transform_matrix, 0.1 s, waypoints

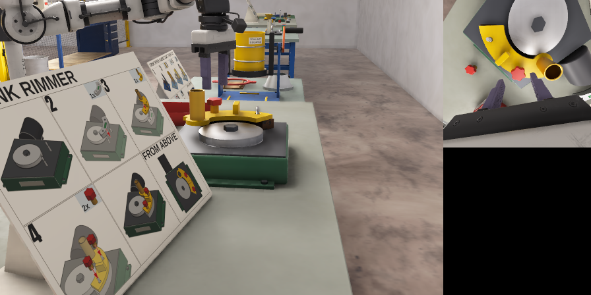R 769 -129 165, 1 0 -100, -47 -88 0, 54. Base. Camera 929 -1251 369, -12 94 -31, 99 13 -1
matrix: 0.880 -0.475 0.009 0.769 -0.475 -0.880 -0.004 -0.129 0.010 -0.001 -1.000 0.165; gripper: 0.054
base: 0.000 0.000 0.000

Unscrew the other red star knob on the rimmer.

matrix: 0.869 -0.494 0.005 0.768 -0.494 -0.869 -0.005 -0.132 0.007 0.002 -1.000 0.164
base: 0.000 0.000 -0.001
